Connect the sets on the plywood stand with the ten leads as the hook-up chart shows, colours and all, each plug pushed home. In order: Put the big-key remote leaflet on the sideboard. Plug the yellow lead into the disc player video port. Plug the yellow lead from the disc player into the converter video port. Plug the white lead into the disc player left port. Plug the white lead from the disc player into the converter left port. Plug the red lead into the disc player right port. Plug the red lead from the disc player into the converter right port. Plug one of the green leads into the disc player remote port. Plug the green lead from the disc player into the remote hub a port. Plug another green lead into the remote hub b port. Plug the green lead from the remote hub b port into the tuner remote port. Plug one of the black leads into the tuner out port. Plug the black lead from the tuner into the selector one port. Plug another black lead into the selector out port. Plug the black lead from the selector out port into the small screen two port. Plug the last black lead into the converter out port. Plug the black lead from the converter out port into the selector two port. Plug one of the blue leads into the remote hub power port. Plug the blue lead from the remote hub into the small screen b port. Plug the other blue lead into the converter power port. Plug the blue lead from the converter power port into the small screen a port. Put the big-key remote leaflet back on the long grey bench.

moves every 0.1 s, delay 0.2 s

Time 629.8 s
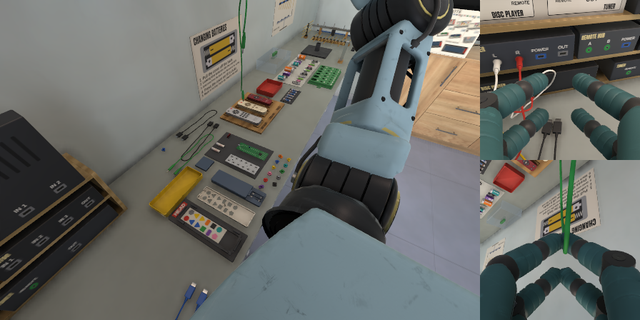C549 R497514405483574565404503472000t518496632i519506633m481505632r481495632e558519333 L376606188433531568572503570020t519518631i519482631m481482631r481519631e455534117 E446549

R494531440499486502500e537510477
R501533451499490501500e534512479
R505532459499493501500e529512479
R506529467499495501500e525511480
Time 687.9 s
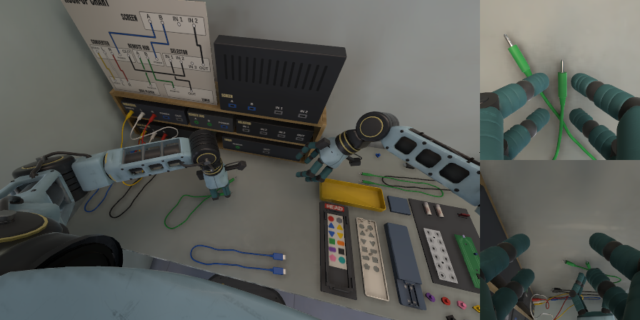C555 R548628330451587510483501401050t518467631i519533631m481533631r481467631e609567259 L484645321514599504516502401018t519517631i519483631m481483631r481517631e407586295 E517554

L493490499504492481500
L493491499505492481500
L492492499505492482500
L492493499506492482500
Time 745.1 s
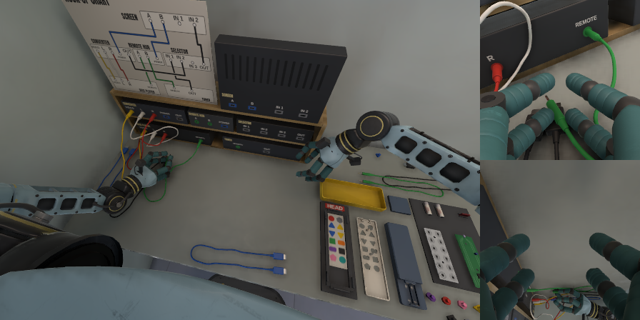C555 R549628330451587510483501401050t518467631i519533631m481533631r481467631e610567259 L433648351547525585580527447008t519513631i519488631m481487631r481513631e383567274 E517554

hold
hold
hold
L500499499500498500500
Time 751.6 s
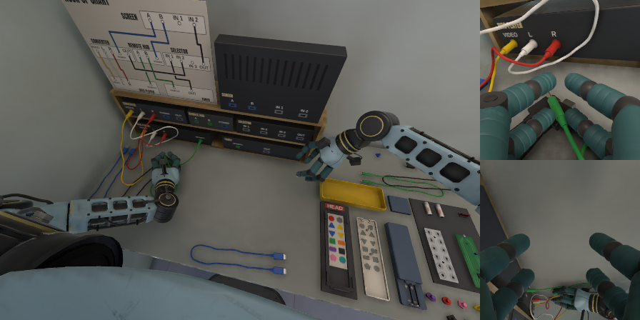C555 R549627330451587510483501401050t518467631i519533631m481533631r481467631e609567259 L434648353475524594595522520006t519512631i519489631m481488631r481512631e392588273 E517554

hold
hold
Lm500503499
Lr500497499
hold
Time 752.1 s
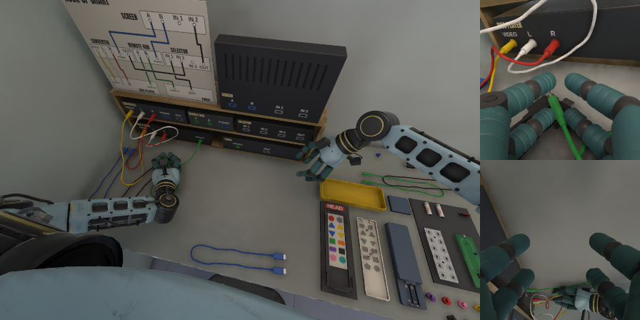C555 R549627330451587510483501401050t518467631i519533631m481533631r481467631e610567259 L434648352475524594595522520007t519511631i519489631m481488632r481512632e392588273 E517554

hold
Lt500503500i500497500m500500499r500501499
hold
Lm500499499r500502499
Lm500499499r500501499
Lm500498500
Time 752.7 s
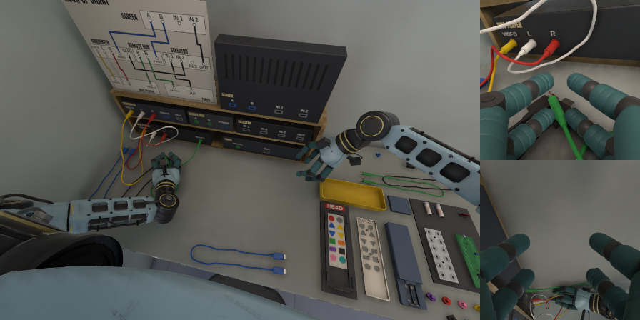C555 R549627330451587510483501401050t518467631i519533631m481533631r481467631e610567259 L434648352475524594596522520011t519514631i519487631m481488631r481513631e392588273 E517554

Lr500501500
hold
hold
hold
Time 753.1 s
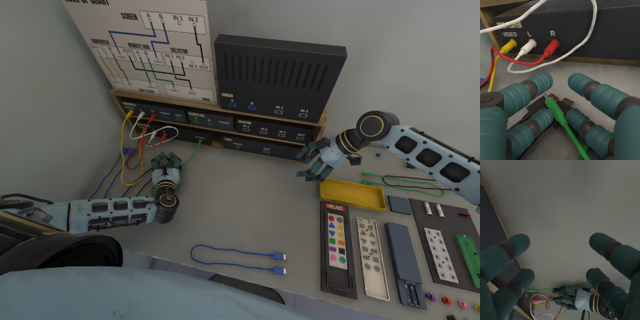C555 R549627330451587510483501401050t518467631i519533631m481533631r481467631e610567259 L434648352475524594596522520012t519514631i519486631m481486631r481514630e392588273 E517554

hold
hold
L500500499501498499500
L500500499501495499500
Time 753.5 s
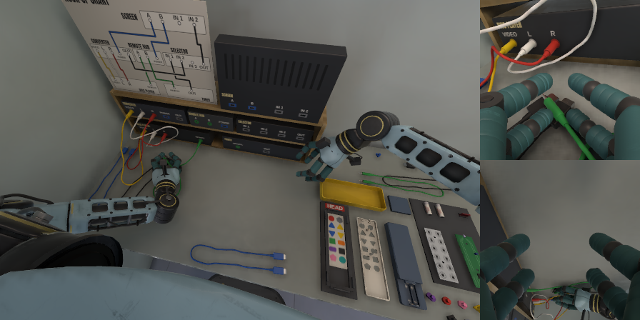C555 R549627330451587510483501401050t518467631i519533631m481533631r481467631e610567259 L434648352475524594596522520012t519514631i519486631m481486631r481514631e392588273 E517554

L500500500500491499500
L500499500500488499500
L500499501500486499500
L501500501500485499500
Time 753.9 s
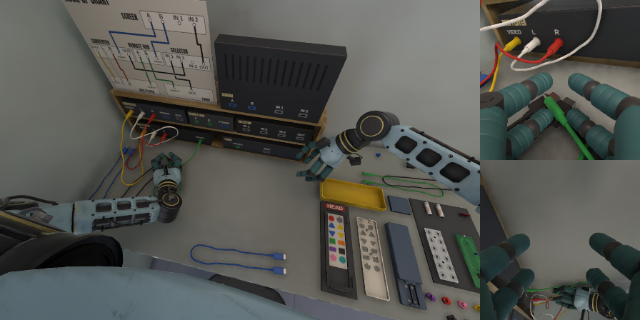C555 R549627330451587510483501401050t518467631i519533631m481533631r481467631e610567259 L434648353468524592594521527012t519514631i519486631m481486631r481514631e394590273 E517554

L501500501500485499500
L501500501500485498500
L501499501500485498500
L500499500500485498500
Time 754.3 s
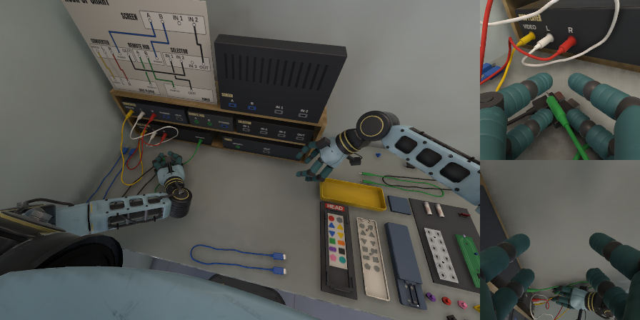C555 R548627330451587510483501401050t518467631i519533631m481533631r481467631e609567259 L434648353454524585588519542012t519514631i519486631m481486631r481514631e399596274 E517554

L500499500500487499500
L500499501500490499500
hold
L500500499500496500500
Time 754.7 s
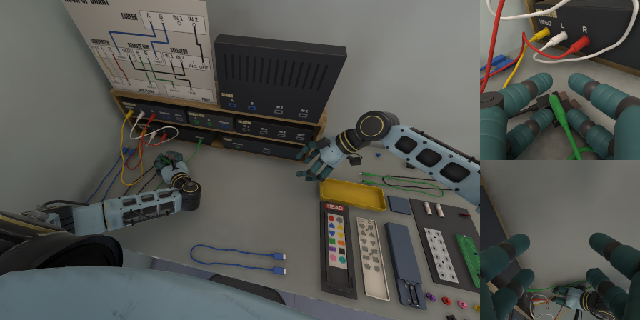C555 R548627330451587510483501401050t518467631i519533631m481533631r481467631e609567259 L433648354442525578582518555012t519514631i519486631m481486631r481514631e404600275 E517554

L500499499
hold
hold
hold
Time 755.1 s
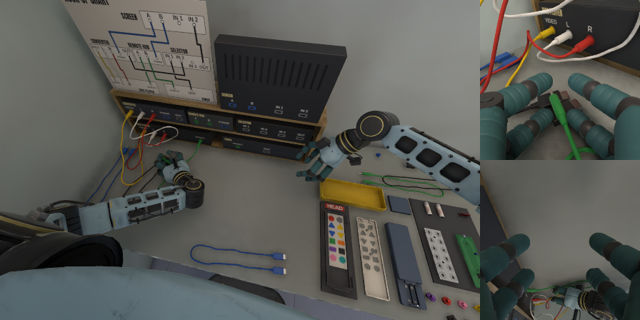C555 R548627330451587510483501401050t518467631i519533631m481533631r481467631e609567259 L433648354440525576580518558012t519514631i519486631m481486631r481514631e406601275 E517554

hold
L500499499501500498500
L499498499502499496500
L499497499504498494500
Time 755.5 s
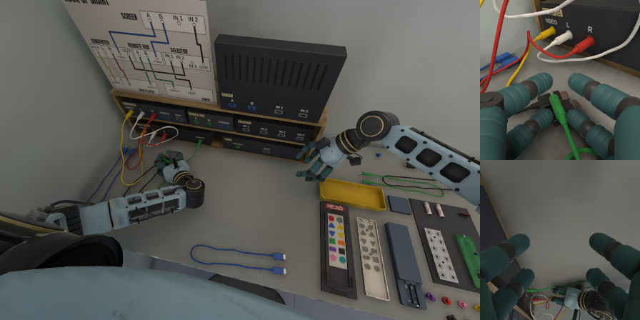C555 R548627330451587510483501401050t518467631i519533631m481533631r481467631e609567259 L433648354440526575580518558012t519514631i519486631m481486631r481514631e406601275 E517554

L498497499505496492500
L498497499505494492500
L498498499504492493500
L498499500503491495500
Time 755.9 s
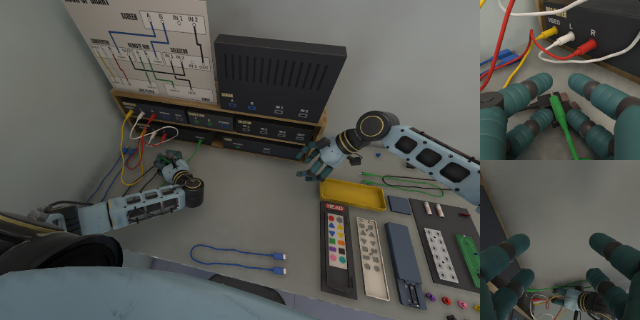C555 R548627330451587510483501401050t518467631i519533631m481533631r481467631e609567259 L433647354439527574579509561012t519514631i519486631m481486631r481514631e406601274 E517554

L498499502503490497500
L498500502502491498500
L499500501501492498500
hold
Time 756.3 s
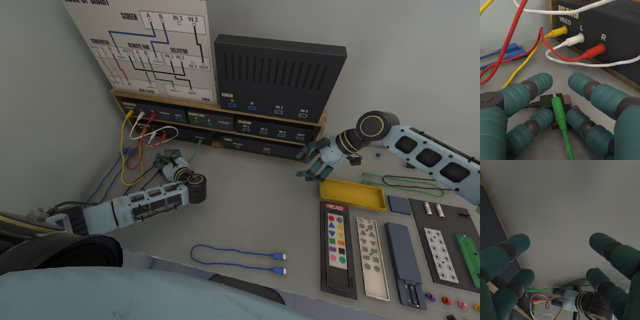C555 R548627330451587510483501401050t518467631i519533631m481533631r481467631e609567259 L432647355434527570573504568012t519514631i519486631m481486631r481514631e408603275 E517554

hold
hold
hold
hold
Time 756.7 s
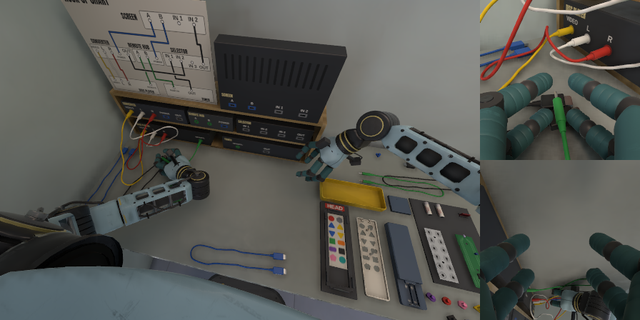C555 R548627330451587510483501401050t518467631i519533631m481533631r481467631e609567259 L432647355430528566569502572012t519514631i519486631m481486631r481514631e410604276 E517554

L500499499500498500500
L500499500500497500500
L499499500500495499500
L500499500499493499500
L500499500499492499500
L500500501499491499500
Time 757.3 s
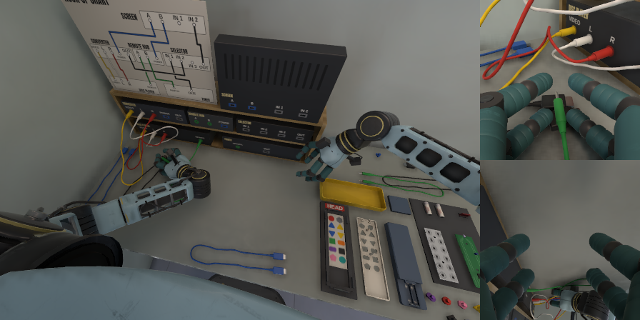C555 R548627330451587510483501401050t518467631i519533631m481533631r481467631e609567259 L432647355428529563566502575012t519514631i519486631m481486631r481514631e412605276 E517554

L500500500499492499500
L500500500499494499500
hold
hold
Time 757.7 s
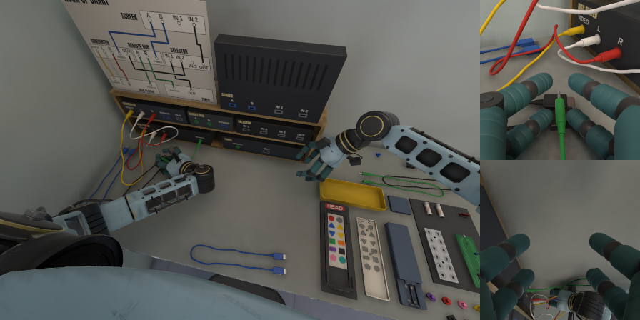C555 R548627330451587510483501401050t518467631i519533631m481533631r481467631e609567259 L431647355423530557560502580012t519514631i519486631m481486631r481514631e415606278 E517554

L500500499500499500500
Lr500501501
hold
hold
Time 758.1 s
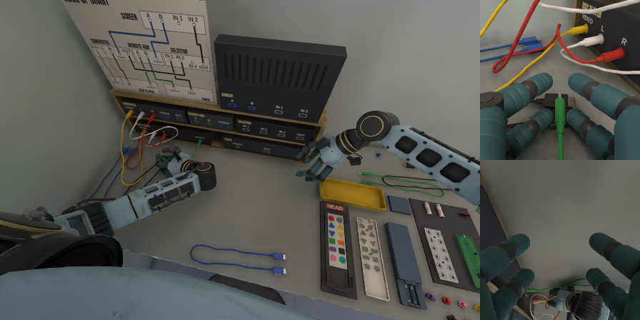C555 R548627330451587510483501401050t518467631i519533631m481533631r481467631e609567259 L431647356422531554558502582012t519514631i519486631m481486631r481514631e417606278 E517554

hold
Lt500494500i500506500m500505500r500495500
hold
Lt500494500i500506500r500494500
Lt500494500i500506500m500501500r500496500
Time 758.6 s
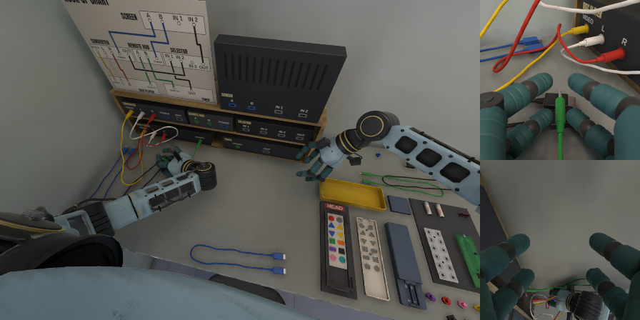C555 R548627330451587510483501401050t518467631i519533631m481533631r481467631e609567259 L431647356422531554557502582010t519513631i519487631m481486631r481514631e417606278 E517554

L499500499t500498499i500504498m500504498r500495498
Lt500497498i500506497m500507497r500492496
hold
Lt500495498i500507497m500509497r500490496
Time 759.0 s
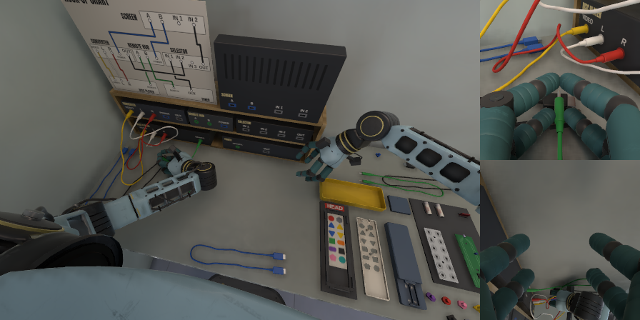C555 R548627330451587510483501401050t518467631i519533631m481533631r481467631e609567259 L431647356422531554557502582000t519507632i519493632m481488631r481511632e417606278 E517554

Lr500491497
hold
hold
L499497499
L499495499500502500500
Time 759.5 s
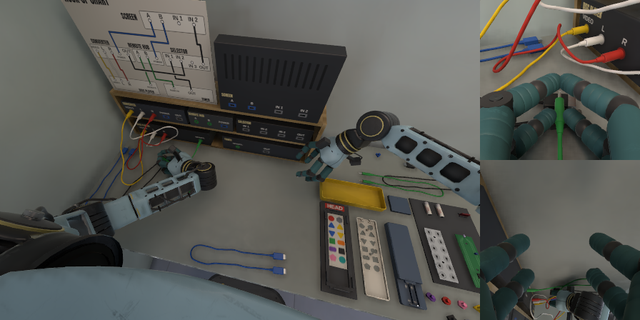C555 R548627330451587510483501401050t518467631i519533631m481533631r481467631e609567259 L431647356422531554557502582000t519506631i519494631m481489631r481511632e417606278 E517554

L499495499499508500500
L499496499498514501500m500509497
L499497499497518501500
L499498499496521502500
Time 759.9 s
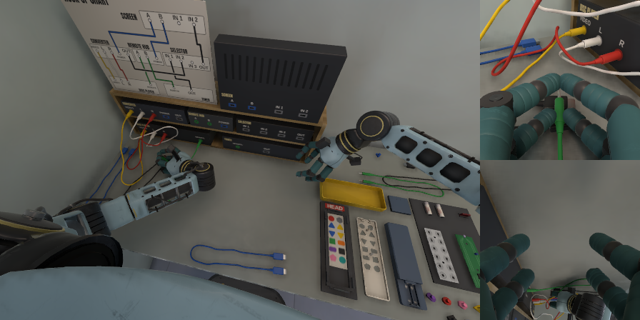C555 R548627330451587510483501401050t518467631i519533631m481533631r481467631e609567259 L431646355425531559563503578000t519506631i519494631m481489631r481510632e413605277 E517554

L500498499496522502500
L500499498496522502500
L501499499496522501500
L501499499496522501500
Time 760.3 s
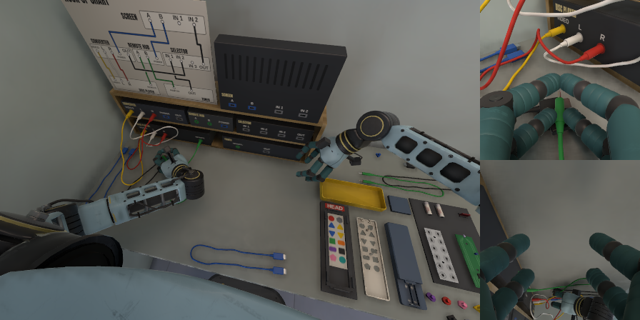C555 R548627330451587510483501401050t518467631i519533631m481533631r481467631e609567259 L432646355438532572577507563000t519506631i519494631m481490631r481511632e406601275 E517554

L500498499496522501500
L500499498497522502500
L500499498497522502500
L500499498498522503500
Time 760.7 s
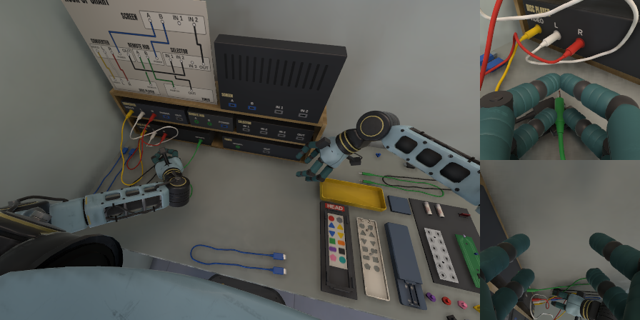C555 R548627330451587510483501401050t518467631i519533631m481533631r481467631e609567259 L432646355456535583590511543000t519506631i519494631m481490631r481511632e397593274 E517554

L500499499499522503500
L499500498499522504500
L499499498500522504500
L500499498500522504500
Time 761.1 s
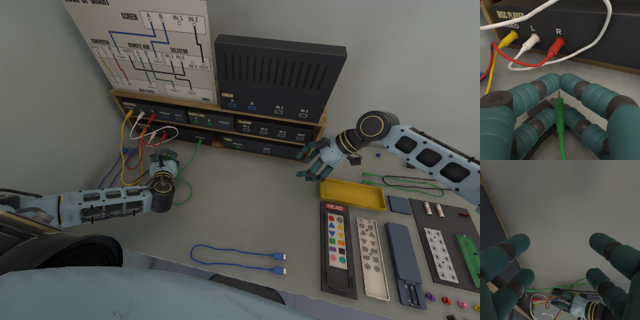C555 R549627330451587510483501401050t518467631i519533631m481533631r481467631e610567259 L433646355476536590597515520000t519506631i519494631m481490631r481511632e390584273 E517554

L500500498500523504500
L500500498500523505500
L499500498500522505500
L499500498500522505500
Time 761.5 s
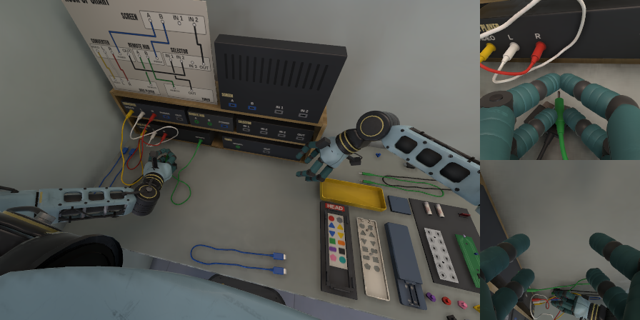C555 R549627330451587510483501401050t518467631i519533631m481533631r481467631e610567259 L433646354500535594598520492000t519506631i519494631m481490631r481511632e384573273 E517554

L499501499500522504500
L499501499500521504500
L499502498500517503500
L499503498500511503500
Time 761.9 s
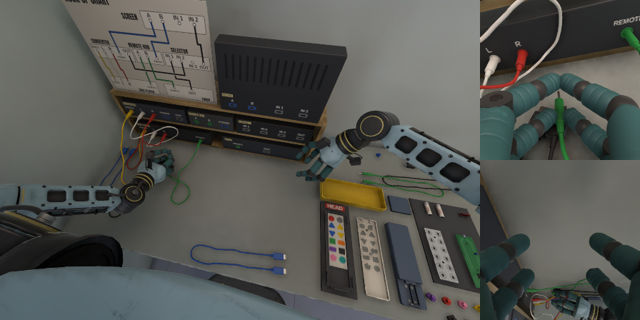C555 R549627330451587510483501401050t518467631i519533631m481533631r481467631e610567259 L433646354521535591592524470000t519506631i519494631m481490631r481510632e382567273 E517554

hold
L500501499500503501500
hold
hold
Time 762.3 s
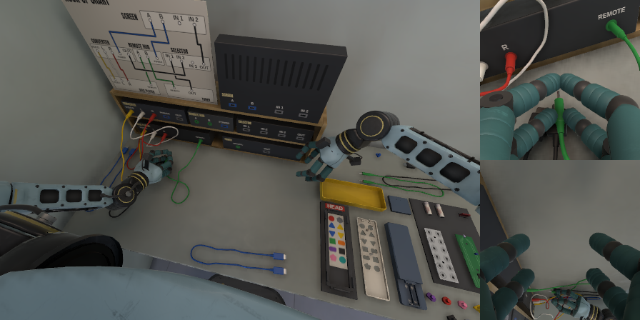C555 R549627330451587510483501401050t518467631i519533631m481533631r481467631e610567259 L433647354529536589588526461000t519506631i519494631m481490631r481510632e382565273 E517554

hold
hold
Li500506498m500507497
L500499499501499499500t500497499i500505498r500492497
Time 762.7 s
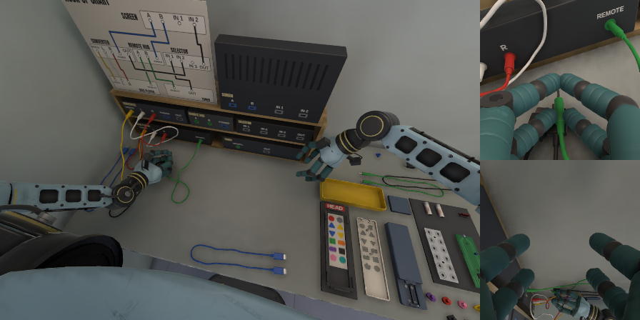C555 R549627330451587510483501401050t518467631i519533631m481533631r481467631e610567259 L433647354529536589588527460000t519506631i519494631m481490631r481510632e382565273 E517554

L500500499502499499500m500507498
L501501498503499499500i500505498m500506498r500493497
L501502498503499499500
L501502498504499499500t500497499
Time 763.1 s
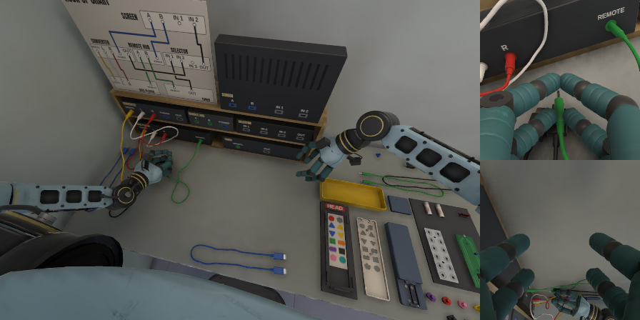C555 R549627330451587510483501401050t518467631i519533631m481533631r481467631e610567259 L433647354529535589588526461000t519506631i519494631m481490631r481510632e382566273 E517554

L501502498504499498500r500493498
L500503498504498498500
L500503498503498498500
L500503498503498498500
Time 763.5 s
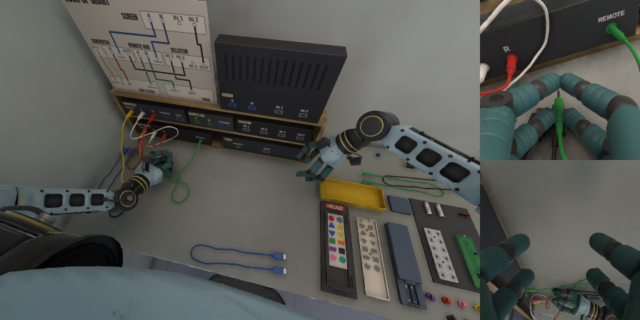C554 R549627330451587510483501401050t518467631i519533631m481533631r481467631e610567260 L433648354528530591589527464000t519506631i519494631m481489632r481510632e383569273 E517554

L500504498503499499500i500504499
L500504499503499499500
L501503499i500504498
hold
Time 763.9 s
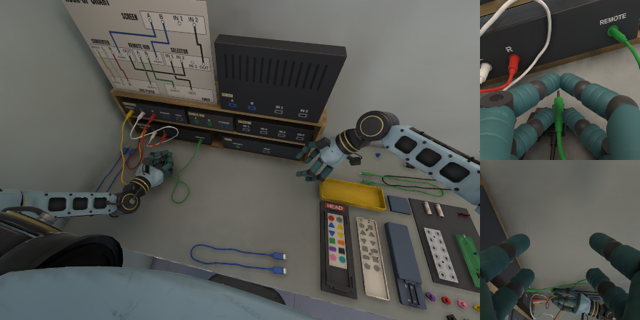C554 R549627330451587510483501401050t518467631i519533631m481533631r481467631e609567260 L433648354527526593590527466000t519506631i519493631m481488632r481510632e383570273 E517554

hold
hold
Lm500508497
hold
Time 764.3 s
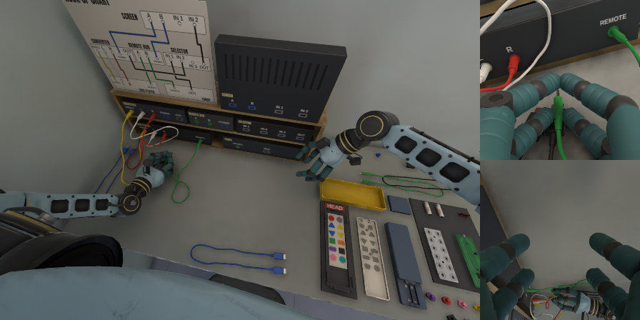C554 R549627330451587510483501401050t518467631i519533631m481533631r481467631e609567260 L433648354527525593590527467000t519506631i519493631m481488632r481509632e383572272 E517554

hold
Lt500495497i500509496m500512495r500490495
Lt500491496i500514493m500518492r500485492
Lt500490495i500516492m500520491r500482491
Li500516492
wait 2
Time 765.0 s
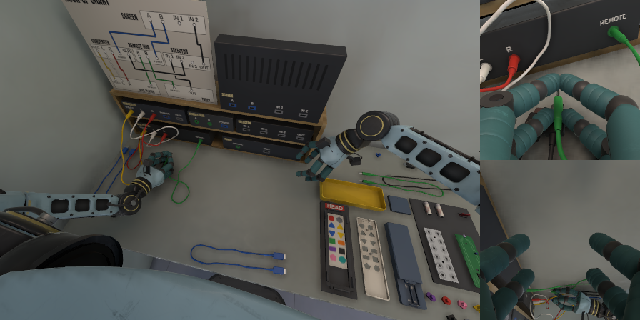C554 R549627330451587510483501401050t518467631i519533631m481533631r481467631e609567259 L433648354527525593590527467000t519505630i519494630m481488632r481509631e384572272 E517554

L500496499
L501490499
L502481499500499499500m500520491
L503474500
L506471500500498498500
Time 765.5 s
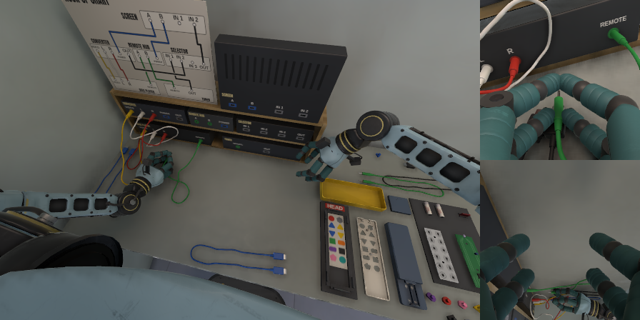C555 R549627330451587510483501401050t518467631i519533631m481533631r481467631e610567259 L433647354527525593591526467000t519505630i519494630m481488632r481509631e383571272 E517554

L510471501499498497500
L514472501499497497500
L518473501499497497500
L521473501499497497500
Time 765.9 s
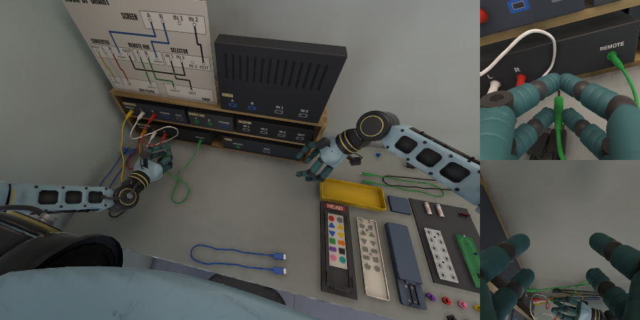C555 R549627330451587510483501401050t518467631i519533631m481533631r481467631e610567259 L435638354525525593592524469000t519505630i519494630m481489632r481509631e382565273 E517554

L525474501499497497500
L527475502499497497500
L528476503499497497500
L528476505499497497500
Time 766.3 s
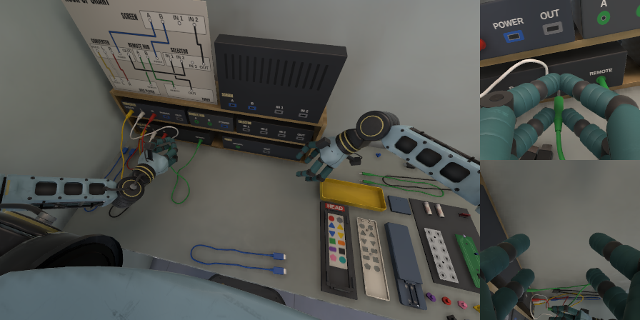C555 R549627330451587510483501401050t518467631i519533631m481533631r481467631e610567259 L442630355523526594594521472000t519505630i519494630m481489632r481509631e381561274 E517554

L528477506499497497500
L527477506
L527477506
L526481508
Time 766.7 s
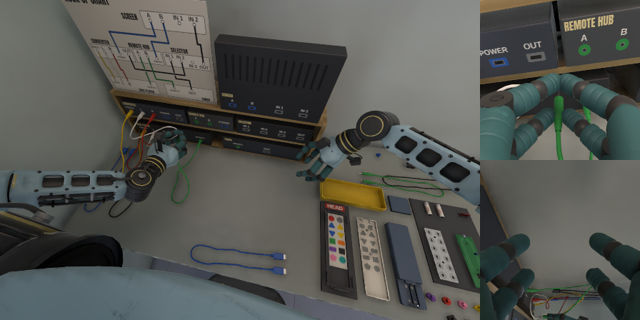C555 R549627330451587510483501401050t518467631i519533631m481533631r481467631e610567259 L452622357520526594595517475000t519505630i519494630m481489632r481509631e383565275 E517554

L523486511e509512512
L518491514e509507516
L512495515e508502516
L506497511e506500511
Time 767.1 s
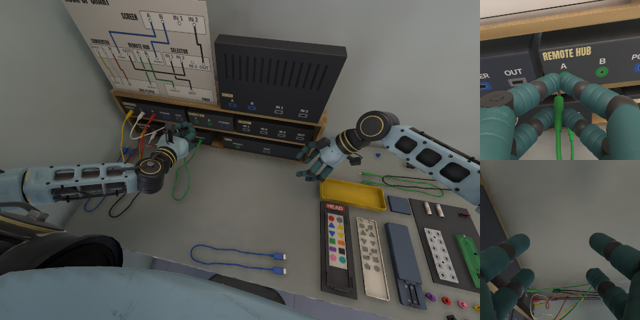C555 R549628330451587510483501401050t518467631i519533631m481533631r481467631e610567259 L459617361519526594596517476000t519505630i519494630m481489632r481509631e385569278 E517554

L503498505
hold
hold
hold
